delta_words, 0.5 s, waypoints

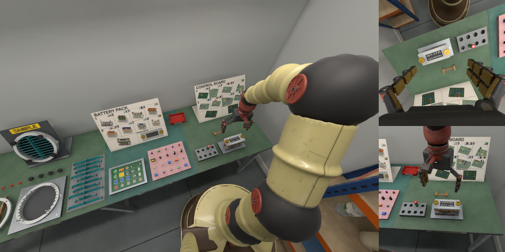R 277 719 450, 0 100 0, -100 0 -5, 132. Base. Camera 934, 0 83 55, 100 0 0

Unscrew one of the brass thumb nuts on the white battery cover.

R right 1 near 1 tipaway 0 B520514500
